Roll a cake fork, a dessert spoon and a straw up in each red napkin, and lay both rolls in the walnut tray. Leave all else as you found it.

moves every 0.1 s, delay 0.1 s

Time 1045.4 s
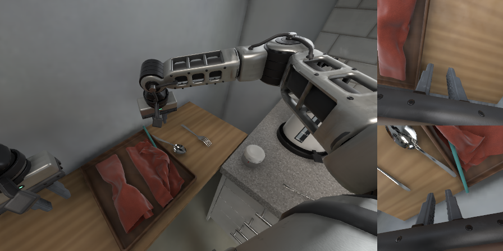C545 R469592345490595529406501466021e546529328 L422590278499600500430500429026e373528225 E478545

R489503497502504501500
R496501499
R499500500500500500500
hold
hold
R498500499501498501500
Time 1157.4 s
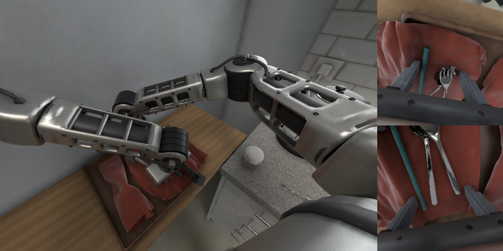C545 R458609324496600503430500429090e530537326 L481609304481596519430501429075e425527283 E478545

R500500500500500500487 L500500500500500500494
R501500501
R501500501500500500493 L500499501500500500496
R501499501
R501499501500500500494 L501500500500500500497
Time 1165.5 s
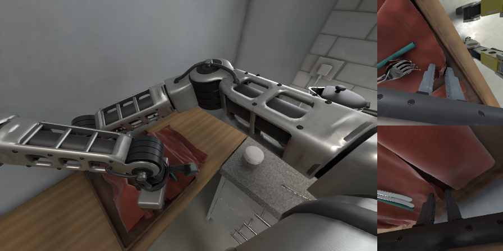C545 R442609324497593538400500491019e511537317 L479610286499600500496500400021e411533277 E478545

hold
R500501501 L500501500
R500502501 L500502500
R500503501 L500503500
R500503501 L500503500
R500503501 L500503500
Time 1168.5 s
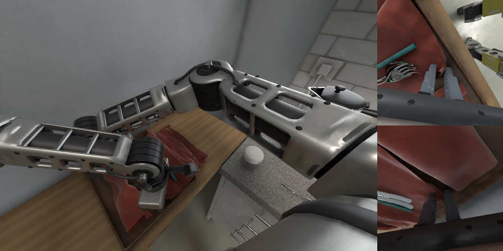C545 R442610325497593538400501490016e511537318 L479611286500600501496501400017e411533278 E478545

R500504501
hold
R500503500
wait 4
R500504501
hold
R500503500
hold
hold
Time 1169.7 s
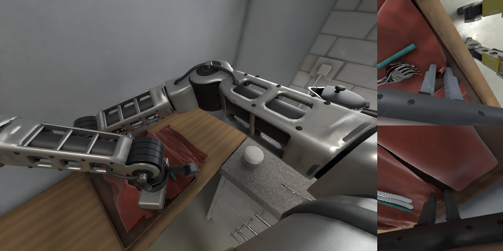C545 R442610325497593538400501490016e511537318 L479611286500600501496501400017e411533278 E478545

hold
R500504501
hold
R500503500
hold
hold
R500504501
hold
R500503500
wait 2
R500504501
hold
R500503500
hold
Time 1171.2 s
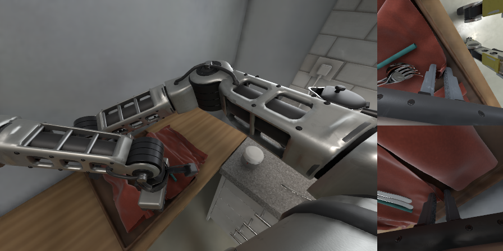C545 R442610325497593538400501490016e511537318 L479611286500600501496501400017e411533278 E478545

R500504501500500500495 L500503500499500500495
R501503501
L499503500
hold
R501504500499500501497 L500503500499500500497
L499503500499500500507
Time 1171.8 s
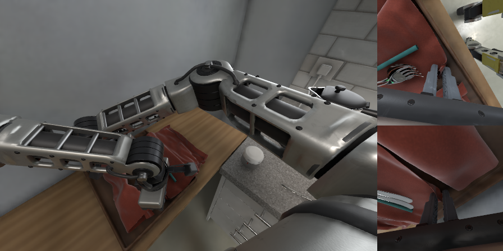C545 R442610325497592538400501490007e511537318 L479611287500600501496501400008e411533278 E478545

R501503500500500500500 L499503500499500500497
L500503501499500500497
R501504501 L500503500499500500506
hold
hold
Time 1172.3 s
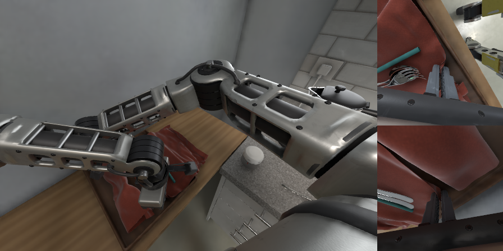C545 R442610325496592538400500490007e512537318 L479611287500600500496500400006e411533278 E478545

hold
hold
R501503501
hold
hold
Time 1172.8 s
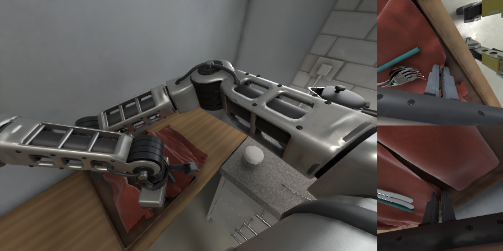C545 R442610325496592538400500490007e512537318 L479611287500600500496500400006e411533278 E478545

hold
R501504501
hold
hold
hold
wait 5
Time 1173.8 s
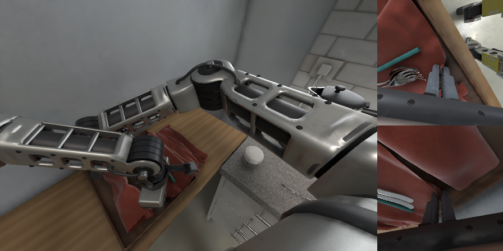C545 R442610325496592538400500490007e512537318 L479611287500600500496500400006e411533278 E478545

R500503500
hold
R501504501
hold
hold
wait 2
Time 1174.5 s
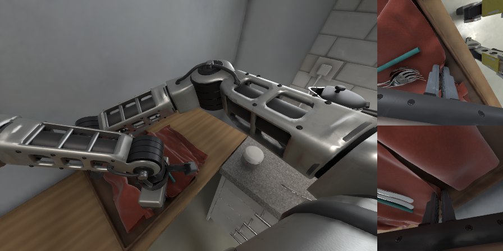C545 R442610325496592538400500490007e512537318 L479611287500600500496500400006e411533278 E478545

hold
R500503500
hold
R500504501
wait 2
R501503500
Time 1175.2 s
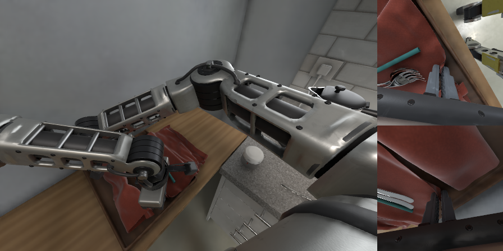C545 R442610325496592538400500490007e512537318 L479611287500600500496500400006e411533278 E478545

hold
R500504501
L499504500500500500500
L499503500
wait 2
R500503500
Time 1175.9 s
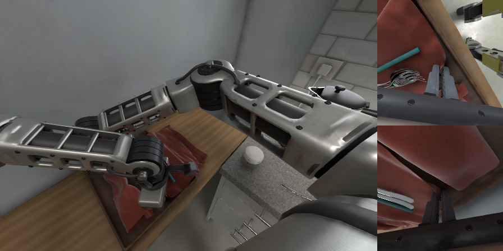C545 R442610325497592538400500490007e511537318 L479611287500600501496501400006e411533278 E478545

hold
hold
R501504501
hold
R500503501
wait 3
R501504501
R501504501499500500497 L500504500499500500497
hold
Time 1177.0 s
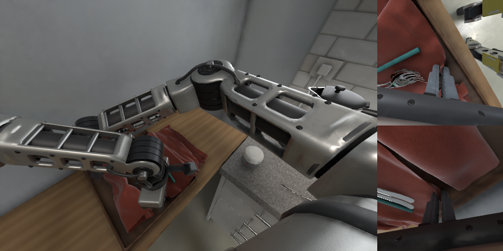C545 R442610325496593538400500490005e512537318 L479611287500600500496500400002e411534278 E478545

R501503501 L500503500499500500505
R501503501500500500505
R501504501500500500495 L499503501500500500495
hold
L500503501
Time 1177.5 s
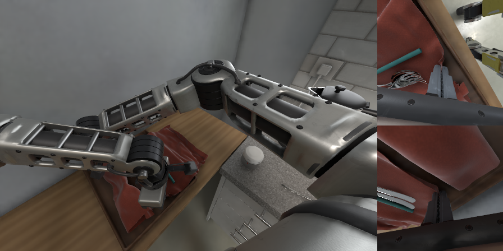C545 R442610325496593538400500490002e512537318 L479611287500600500495500400002e411533278 E478545

R501503501
hold
R501504501
hold
hold
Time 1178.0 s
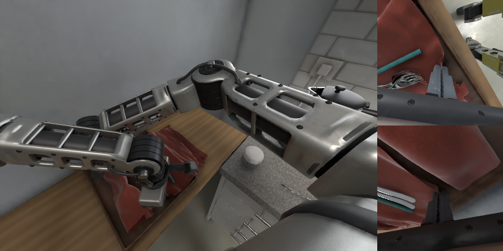C545 R443610325496593538400500490002e512537318 L479611287500600500495500400002e411533278 E478545

hold
hold
hold
hold
hold
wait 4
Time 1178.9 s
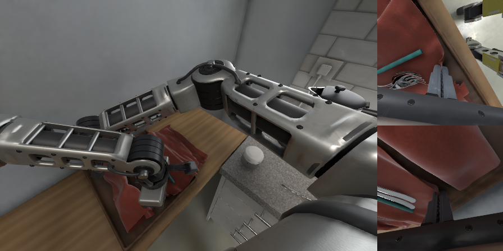C545 R443610325496593538400500490002e512537318 L479611287500600500495500400002e411533278 E478545

hold
hold
hold
hold
hold
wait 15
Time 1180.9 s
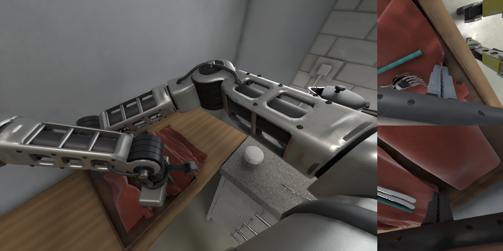C545 R443610325496593538400500490002e512537318 L479611287500600500495500400002e411533278 E478545

hold
hold
hold
hold
hold
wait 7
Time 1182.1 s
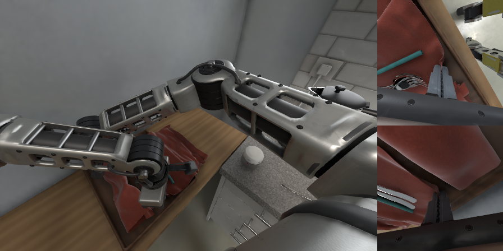C545 R443610325496593538400500490002e512537318 L479611287500600500495500400002e411533278 E478545

hold
hold
hold
hold
hold
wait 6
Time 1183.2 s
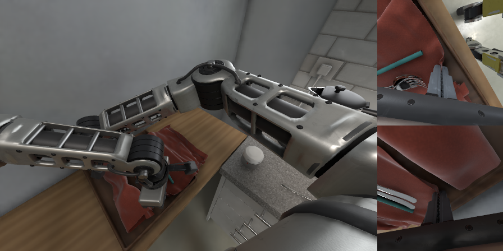C545 R443610325496593538400500490002e512537318 L479611287500600500495500400002e411533278 E478545

hold
hold
hold
hold
hold
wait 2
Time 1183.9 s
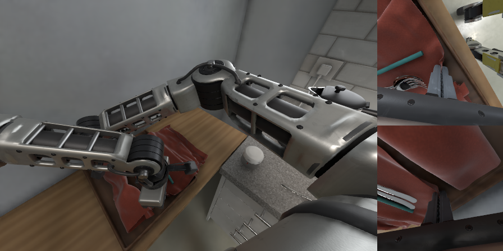C545 R443610325496593538400500490002e512537318 L479611287500600500495500400002e411533278 E478545

hold
hold
hold
hold
hold
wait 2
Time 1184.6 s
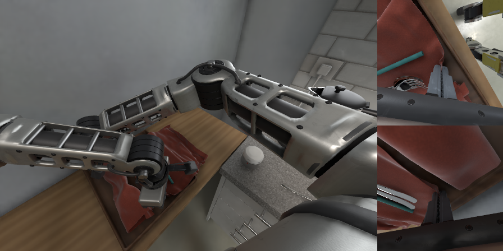C545 R443610325496593538400500490002e512537318 L479611287500600500495500400002e411533278 E478545

hold
hold
hold
hold
hold
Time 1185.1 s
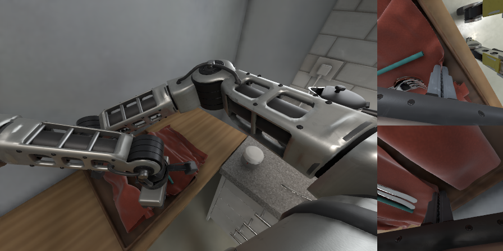C545 R443610325496593538400500490002e512537318 L479611287500600500495500400002e411533278 E478545

hold
hold
hold
hold
hold
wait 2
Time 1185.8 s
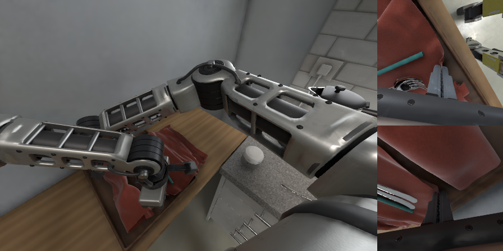C545 R443610325496593538400500490002e512537318 L479611287500600500495500400002e411533278 E478545

hold
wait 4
R500503500500499500500 L499502499499501500500
R500501500500498500500 L499500498499502500500
R500498501499496500500 L500498498499503500500
R499495501499494500500 L501495498500505500500
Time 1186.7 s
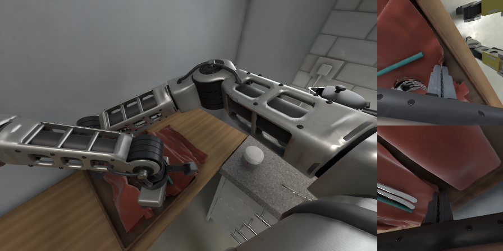C545 R443609325495593537401500487002e513537319 L479610287500600500493500400002e411533278 E478545

R499492501500492500500 L502492498500508500500
R500491501500490500500 L502491498500511500500
R500491502500489500500 L502492498499512499500
R500492503500489500500 L503493499499512500500
R501492502500489500500 L503492500500512500500
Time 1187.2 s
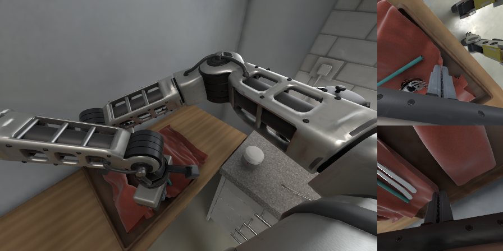C545 R443605326489593535405500469002e517534321 L480606286500600499474499403002e411530278 E478545

R502492502500489500500 L503491500500513500500
R502493503500490500500 L503492500500512500500
R501494503500491500500 L504493501500510500500
R501496502500493500500 L503495501499508499500
R501498500500495500500 L502496501500505499500
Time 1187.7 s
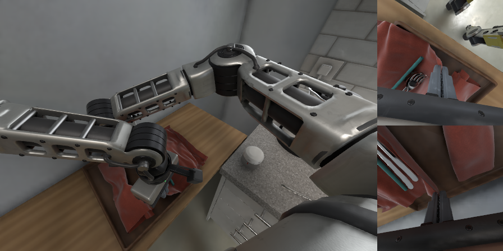C545 R444601327483593533412500453002e521531323 L482602286500600500455499411002e412528278 E478545

R500499500 L501498500500502500500
hold
hold
hold
hold
